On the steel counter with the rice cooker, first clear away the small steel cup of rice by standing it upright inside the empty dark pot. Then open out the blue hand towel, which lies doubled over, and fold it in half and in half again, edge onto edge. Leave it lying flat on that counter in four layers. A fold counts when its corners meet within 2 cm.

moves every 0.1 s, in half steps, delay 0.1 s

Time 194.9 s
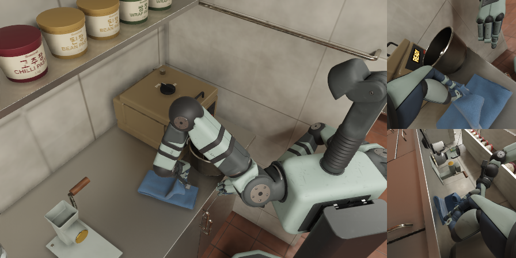C545 R540759414446582518416451476000t518537568i514540604m505537563r492534556e639713458 L503745421499600500452499412000t514471605i516455606m505462553r492464547e504633392

hold
L483476508502498500500
L462452517502496500500e524480511
L450440522500494500500e530478512
L449438525500494500500e526482513
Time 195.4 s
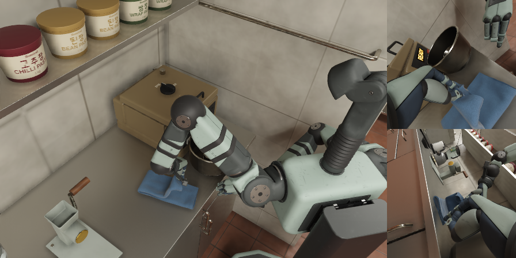C545 R540759414446582518416451476000t518537568i514540604m505537563r492534556e639713458 L498740423500600500453500412000t514471605i516455606m505462553r492464547e506631393

L445436527500494500500e519486510
L445436527500494500500e510490499
L445440525502494500500e503494492
L445440525502494500500e498502500
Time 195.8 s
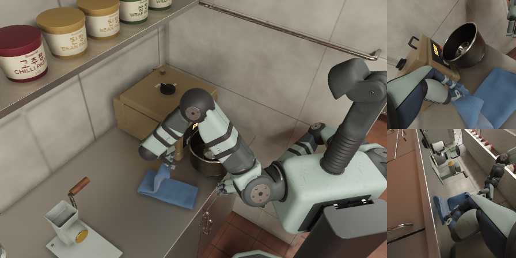C545 R540759415446582518416451476000t518537568i514540604m505537563r492534556e639713458 L485725430500600500458500409000t514471605i516455606m505462553r492464547e511627393

L445446525e490508499
L445450525
L443456525
L444462523
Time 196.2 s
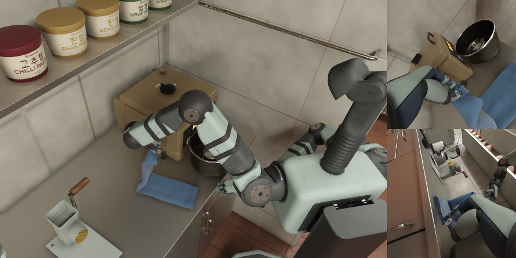C545 R540759415446582518416451476000t518537568i514540604m505537563r492534556e639713458 L473714435500600500460500409000t514471605i516455606m505462553r492464547e507629391

L446476521
L452488520
L456498518
L460504515
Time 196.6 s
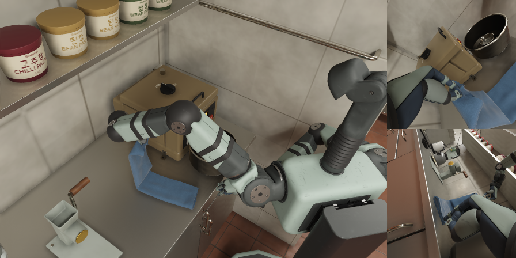C545 R540759414446582518416451476000t518537568i514540604m505537563r492534556e639713458 L462710440500600500459500409000t514471605i516455606m505462553r492464547e501634389

L477504509
hold
hold
hold
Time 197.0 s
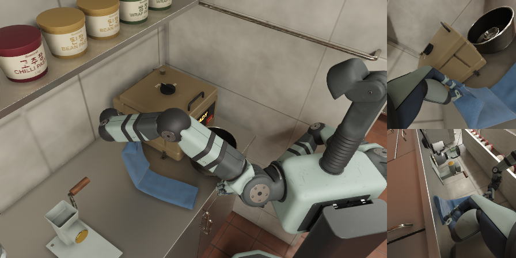C545 R540759414446582518416451476000t518537568i514540604m505537563r492534556e640713458 L456711442500600500459500409000t514471605i516455606m505462553r492464547e497640388

hold
L502498498
L500498498
hold
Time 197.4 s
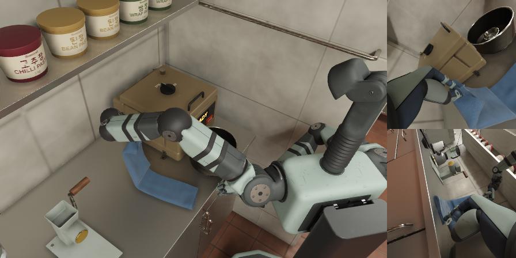C545 R540759414446582518416451476000t518537568i514540604m505537563r492534556e640713458 L457711442500600500459500409000t514471605i516455606m505462553r492464547e497640388

hold
hold
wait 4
L523496491
L544494482
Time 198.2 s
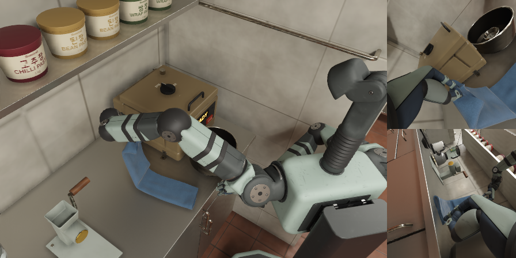C545 R540759414446582518416451476000t518537568i514540604m505537563r492534556e640713458 L457711442500600500460500409000t514471605i516455606m505462553r492464547e498638388

L552502479
L550516482500498502500
L544530484
L540536485
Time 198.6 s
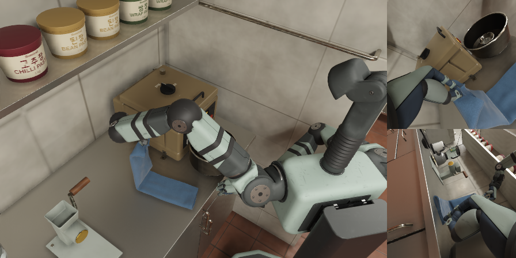C545 R540759414446582518416451476000t518537568i514540604m505537563r492534556e640713458 L467713438499600500460500408000t514471605i516455606m505462553r492464547e505632392

L538538483
L538538483500498498500
L540536483
L540536485
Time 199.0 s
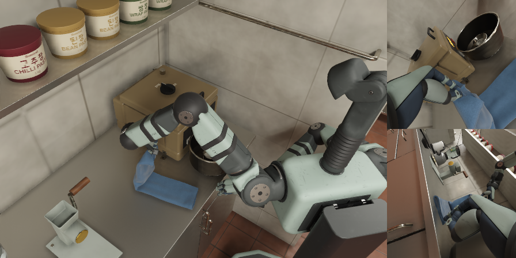C545 R540759414446582518416451476000t518537568i514540604m505537563r492534556e639713458 L474722435500600500461500408000t514471605i516455606m505462553r492464547e507631395

L540536485
L540536485500498502500
L538536483
L538536483
